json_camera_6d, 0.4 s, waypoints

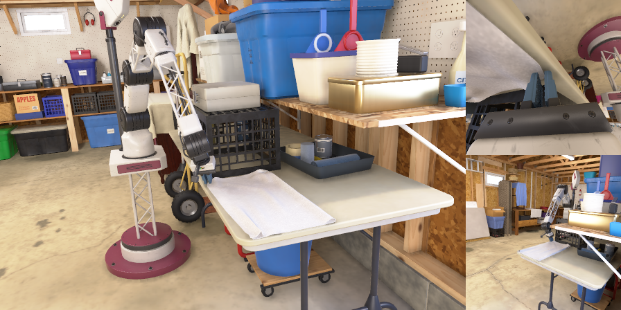R -106 102 1552, 19 77 61, -98 12 16, 9. Camera 1270, -6 -96 -27
{"arm": {"position": [-0.106, 0.102, 1.552], "rotation": [-0.055, 0.629, -0.776, -0.980, 0.116, 0.164], "gripper": 0.009}}

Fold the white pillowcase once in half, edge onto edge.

{"arm": {"position": [-0.096, 0.105, 1.552], "rotation": [-0.052, 0.626, -0.778, -0.979, 0.123, 0.165], "gripper": 0.005}}
